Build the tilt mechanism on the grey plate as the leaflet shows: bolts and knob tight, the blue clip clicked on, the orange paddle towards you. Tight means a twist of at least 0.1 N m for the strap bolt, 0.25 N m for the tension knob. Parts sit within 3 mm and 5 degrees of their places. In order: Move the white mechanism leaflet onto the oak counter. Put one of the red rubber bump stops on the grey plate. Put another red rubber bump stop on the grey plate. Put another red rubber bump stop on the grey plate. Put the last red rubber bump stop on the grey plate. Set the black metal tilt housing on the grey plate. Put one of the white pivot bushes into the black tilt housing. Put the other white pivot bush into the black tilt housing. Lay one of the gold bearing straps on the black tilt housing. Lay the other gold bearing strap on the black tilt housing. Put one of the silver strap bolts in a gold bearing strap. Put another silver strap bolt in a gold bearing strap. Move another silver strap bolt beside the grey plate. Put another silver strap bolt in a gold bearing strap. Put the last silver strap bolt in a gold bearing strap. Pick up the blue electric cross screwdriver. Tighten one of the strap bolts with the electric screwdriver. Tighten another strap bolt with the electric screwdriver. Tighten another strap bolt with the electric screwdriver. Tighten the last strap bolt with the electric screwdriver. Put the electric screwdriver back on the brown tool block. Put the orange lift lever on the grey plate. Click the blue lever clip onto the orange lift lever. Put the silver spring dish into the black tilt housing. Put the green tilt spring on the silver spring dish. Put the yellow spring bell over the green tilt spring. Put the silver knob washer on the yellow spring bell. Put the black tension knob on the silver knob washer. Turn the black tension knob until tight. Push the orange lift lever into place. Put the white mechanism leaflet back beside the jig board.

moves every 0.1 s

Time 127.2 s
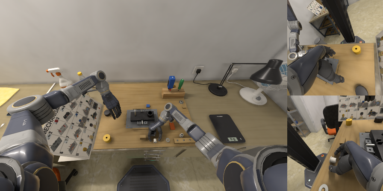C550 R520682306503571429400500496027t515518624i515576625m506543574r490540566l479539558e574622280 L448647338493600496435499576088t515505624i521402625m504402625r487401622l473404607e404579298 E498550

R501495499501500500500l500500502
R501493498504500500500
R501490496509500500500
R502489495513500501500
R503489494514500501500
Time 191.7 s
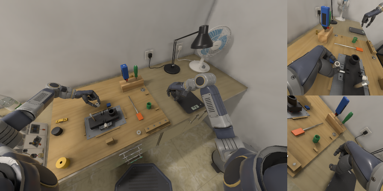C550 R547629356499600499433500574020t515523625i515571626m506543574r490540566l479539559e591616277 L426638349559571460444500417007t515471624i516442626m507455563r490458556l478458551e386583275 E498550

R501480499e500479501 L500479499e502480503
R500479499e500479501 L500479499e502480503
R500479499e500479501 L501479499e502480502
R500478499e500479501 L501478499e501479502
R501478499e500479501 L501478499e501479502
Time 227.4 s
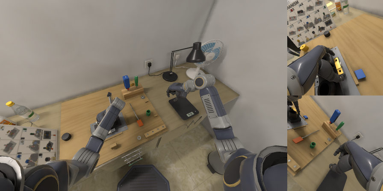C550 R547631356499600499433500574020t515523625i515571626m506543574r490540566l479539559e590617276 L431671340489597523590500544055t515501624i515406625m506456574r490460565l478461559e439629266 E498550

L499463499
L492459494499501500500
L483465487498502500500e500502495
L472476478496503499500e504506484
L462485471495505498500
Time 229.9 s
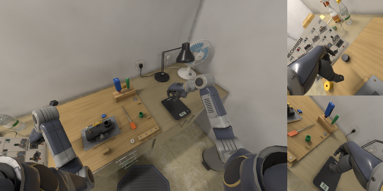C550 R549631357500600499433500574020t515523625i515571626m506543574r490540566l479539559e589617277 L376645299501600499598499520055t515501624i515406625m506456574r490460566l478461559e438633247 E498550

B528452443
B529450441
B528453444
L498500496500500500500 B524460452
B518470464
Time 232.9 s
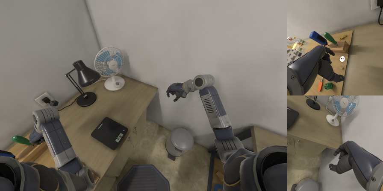C550 R547631356499600499433500574020t515523625i515571626m506543574r490540566l479539559e590616276 L374645299500600498598500520055t515501624i515406625m506456574r490460566l478461559e438632248 E498550

R500522498e500522500 L500522498e500522500
R500525499e499523498 L500526499e502522499
R500525499e499522498 L500525499e502521499
R501521499e499520500 L500520499e500520500
R501518499e500520501 L500518499e499520501
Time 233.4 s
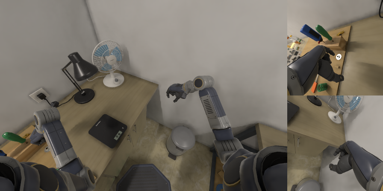C550 R547633356499600499433500574020t515523625i515571626m506543574r490540566l479539559e590617275 L374647298500600498598500520055t515501624i515406625m506456574r490460566l478461559e439632248 E498550

R500516499e501519502 L500516499e498520502
R500510499e502514504 L500511499e496517503
R500503499
hold
L500499499
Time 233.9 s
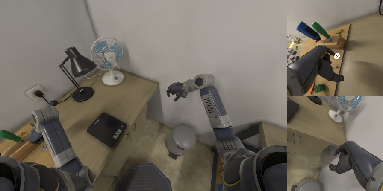C550 R547631356499600499433500574020t515523625i515571626m506543574r490540566l479539559e590617276 L374645298500600498598500520055t515501624i515406625m506456574r490460566l478461559e438633248 E498550

hold
hold
E506500
E525500
E554500
E587500
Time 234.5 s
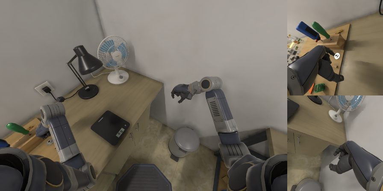C550 R558631351499600499440500580020t515523625i515571626m506543574r490540566l479539559e594617268 L381645310500600498599500511055t515501624i515406625m506456574r490460566l478461559e440633254 E503550

E616500
E637500
E647500
E645500
E631500
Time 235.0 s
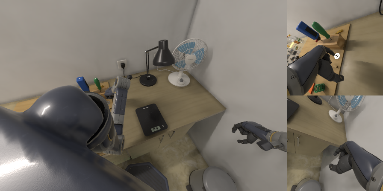C550 R623631286498600500506500600020t515523625i515571626m506543574r490540566l479539559e595617199 L461645369499600498583500444055t515501624i515406625m506456574r490460566l478461559e470633289 E544550

E606500
E573500
hold
hold
hold
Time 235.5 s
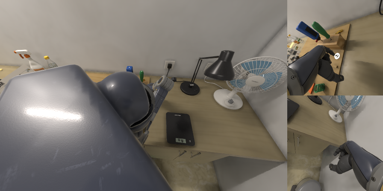C550 R634631235498600501544500590020t515523625i515571626m506543574r490540566l479539559e576617166 L517645375498600499555500417055t515501624i515406625m506456574r490460566l478461559e494633296 E566550

hold
hold
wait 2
L498491504t500492500i500507500
L497481509499501501500t500488500i500512500
L495468516499502502500t500488500i500512500
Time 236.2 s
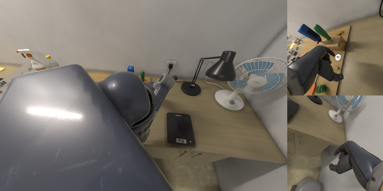C550 R634631234498600501544500590020t515523625i515571626m506543574r490540566l479539559e575617165 L517641376498600499554500416045t516494624i515412626m506456574r490460566l478461559e495632300 E567550

L493458521499502502500t500489500i500511500
L493453524499502502500t500489500i500512500
L493452524498503502500t500490500i500505500
L493452524498503503500t500498500i500505500
L492452524499502503500t500498500e522473537
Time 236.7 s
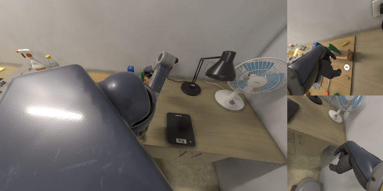C550 R634631234498600501544500590020t515523625i515571626m506543574r490540566l479539559e575617165 L513617389493600496550500413024t515480624i515426626m506456574r490460566l478461559e502622323 E567550

L491456526499502502500i500504500e525471532
L492461530499503502500t500493499i500508499m500500498r500500498l501500499e516469532
L490467537499503503500t500498500i500502500m500500501r500500501l501500500
L487475541499503503500i500498500m500500501r500500501
L488491538500503502500l500500501
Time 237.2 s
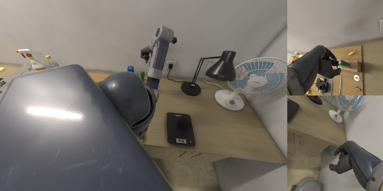C550 R634631234498600501544500590020t515523625i515571626m506543574r490540566l479539559e575617165 L508597407488599493546499411018t515477624i515430625m506456574r490460566l479461559e509605341 E567550

L490509533500502502500
L492528526500502502500
L494543520500503502500
L495551517500503503500
L495552516500502503500
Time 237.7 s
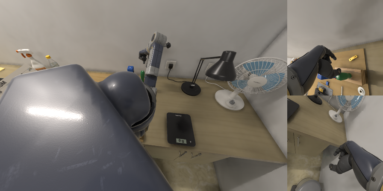C550 R634631234498600501544500590020t515523625i515571626m506543574r490540566l479539559e575617165 L504613422483598492541500409020t515478624i515428625m506456574r490460566l479461560e506607340 E567550

L495552516500502502500
L495552517500503502500
L495552516500503502500
L495551516500502502500
L495549515500502502500
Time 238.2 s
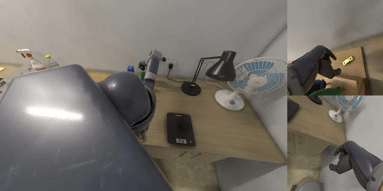C550 R634631234498600500544500590020t515523625i515571626m506543574r490540566l479539559e575617165 L501640431478597491537499407020t515478624i515428625m506456574r490460566l479461560e503610338 E567550

L495545512500502502500
L496534507
L497521503501501501500
L499510500
hold
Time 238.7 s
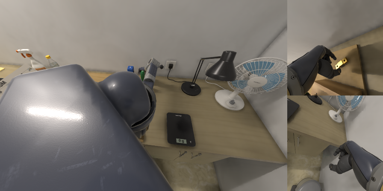C550 R634631234498600500544500590020t515523625i515571626m506543574r490540566l479539559e575617165 L500656436475596491535500406020t515478624i515428625m506456574r490460566l479461560e502609339 E567550

hold
hold
hold
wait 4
L497505501
L494512503500500499500
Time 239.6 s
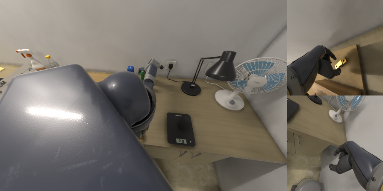C550 R634631234498600500544500590020t515523625i515571626m506543574r490540566l479539559e575617165 L499657436475597491535500406020t515478624i515428625m506456574r490460566l479461560e502609339 E567550

L494514502
L496512499
L498507498
hold
hold
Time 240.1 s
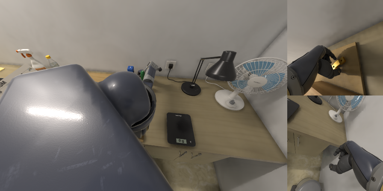C550 R634631234498600500544500590020t515523625i515571626m506543574r490540566l479539559e575617165 L498663437476597491535500406020t515478624i515428625m506456574r490460566l479461560e501609339 E567550

hold
Lt500494500i500505500
hold
Li500505500
Lt500495500i500505500
Li500505500
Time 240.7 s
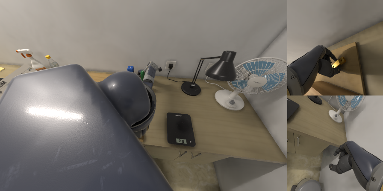C550 R634631234498600500544500590020t515523625i515571626m506543574r490540566l479539559e575617165 L498663437476597491535500406011t515471625i516434626m506456574r490460566l479461560e501609339 E567550

Lt500496500i500505500
Lt499495500i500506500
Lt499500500i500502500
Lt500493497i501508497m500500499r500500499l500500499
Lt502485495i503515494m500500497r500500497l500500497
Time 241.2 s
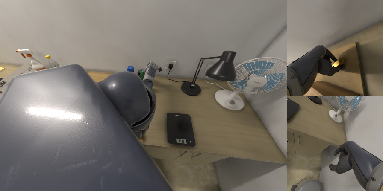C550 R634631234498600500544500590020t515523625i515571626m506543574r490540566l479539559e575617165 L498663437476597491535500406007t515469625i515438626m506456574r490460566l479461560e501609339 E567550

Lt502479492i503519492
Lt502480493i503518493m500500497r500500497l501500497
R498499497500501500500 Lm500500497r500500497l501499498
R495498493500504500500 L500498499m500500497r500500497l501499498
R490496488500508500500 L500494499m500500497r500500497l500500498
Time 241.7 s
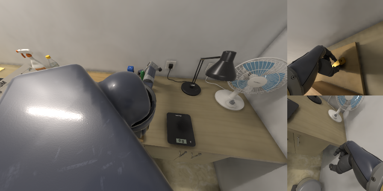C550 R633630233498600500547500588020t515523625i515571626m506543574r490540566l479539559e574618165 L498663437476597491535500406005t515468624i516439625m507456569r490460561l479460555e501609339 E567550

R485495483500512499500 L499489499m500500497r500500497l500500498
R483494480500514499500 L499478499500502500500
R482493479500515500500 L499463499500505500500m500500497r500499498l500499498
R482493479500516500500 L500452499500507500500
R482494479500515500500 L500446498500508500500m500500497r500499498l500499498
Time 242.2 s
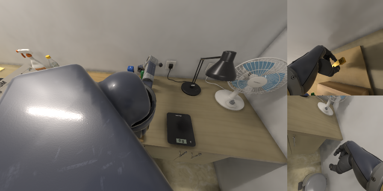C550 R625627223500600501568500573020t515523625i515571626m506543574r490540566l479539559e562624164 L498648437476597493529500404005t515468624i516439625m507456565r490459558l479459552e501609339 E567550

R482494479499515500500 L500444498500509500500
R483494479499515500500 L499444499500509500500e496489510
R485495482499513500500 L499445499500508500500t503481493m500499499r499499499
R488496487499509500500 L499444499500508500500
R493497492500505500500 L501445497500509500500
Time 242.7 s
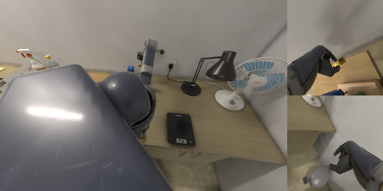C550 R616624214500600500584500554020t515523625i515571626m506543574r490540566l479539559e552629167 L498618437475597497513500401005t516467624i516439625m507455563r490458556l478459551e500603344 E567550

R497499495 L502448496500509500500r500498499
L506462489499509500500
L512482477499509500500
L520501467500509500500
L525513460500508500500
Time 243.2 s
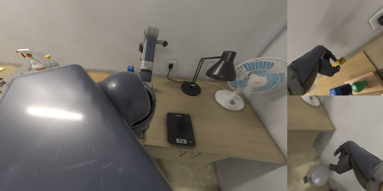C550 R616624213500600500585500553020t515523625i515571626m506543574r490540566l479539559e552629167 L503603428474597501495500400005t516467624i516439625m507455563r490457555l478459551e502603344 E567550

R500500499 L527518457500508500500
L528520456500509500500
L527521456499509500500
L527521456499509500500
L528521456499509500500
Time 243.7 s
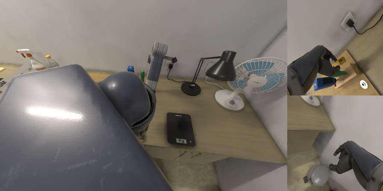C550 R616624213500600500585500553020t515523625i515571626m506543574r490540566l479539559e552629167 L518614406475597506479500402005t516467624i516439625m507455563r490457555l478459551e504619328 E567550

L528521456499508499500e496521468
L527520456499508499500
L527520456500509500500
L527520457500509500500
L527520457499509500500
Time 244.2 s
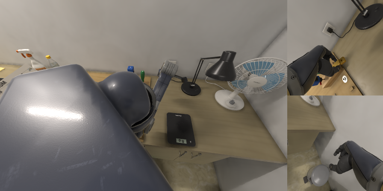C550 R616624213500600500585500553020t515523625i515571626m506543574r490540566l479539559e551629168 L534626382476597510463501407005t516467624i516439625m507455563r490457555l478459551e501629310 E567550

L527520457499509500500
L526520458500508500500
L522517463500507500500
L516512473499506500500
L510507484499504499500
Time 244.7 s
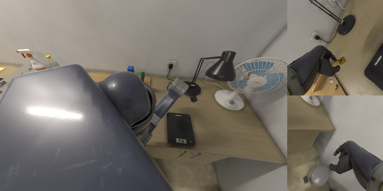C550 R616624213500600500585500553020t515523625i515571626m506543574r490540566l479539559e551629168 L547635363477597513450500414005t516467624i516439625m507455563r490457555l478459551e497633296 E567550

hold
hold
hold
hold
hold
L498500500
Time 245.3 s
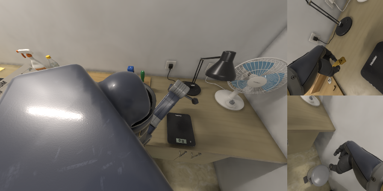C550 R616624213500600500585500553020t515523625i515571626m506543574r490540566l479539559e551629168 L548636361478597513449500414005t516467624i516439625m507455563r490457555l478459551e497633295 E567550

hold
hold
hold
B500500502
B500500510
B500500521
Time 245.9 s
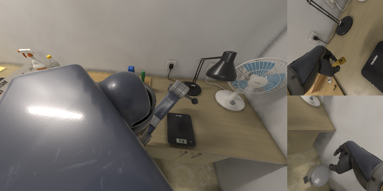C550 R616624213500600500585500553020t515523625i515571626m506543574r490540566l479539559e551629168 L548636361478597513449500414005t516467624i516439625m507455563r490457555l478459551e496633295 E567550

B500500532
B500500542
B500500552
B500500560
B500500566
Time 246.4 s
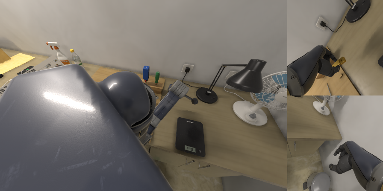C550 R616624213500600500585500553020t515523625i515571626m506543574r490540566l479539559e551629168 L548636361478597513449500414005t516467624i516439625m507455563r490457555l478459551e496633295 E567550

B500499572
B500499576
B501500578
B501500578
B500500578
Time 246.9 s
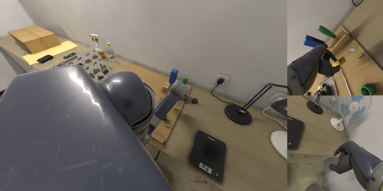C550 R616624213500600500585500553020t515523625i515571626m506543574r490540566l479539559e551629168 L548636361478597513449500414005t516467624i516439625m507455563r490457555l478459551e496633295 E567550

B500500575
B500500571
B500500565
B500500558
B500499550
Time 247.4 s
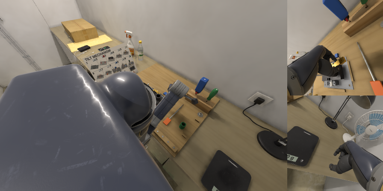C550 R616624213500600500585500553020t515523625i515571626m506543574r490540566l479539559e552629168 L548636361478597513449500414005t516467624i516439625m507455563r490457555l478459551e496633295 E567550

B500499541
B500500530
B500500519
hold
hold
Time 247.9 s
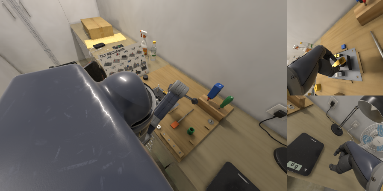C550 R616624213500600500585500553020t515523625i515571626m506543574r490540566l479539559e552629167 L548636361478597513449500414005t516467624i516439625m507455563r490457555l478459551e497633295 E567550

hold
hold
hold
L507502502500502500500
L518504504500505500500
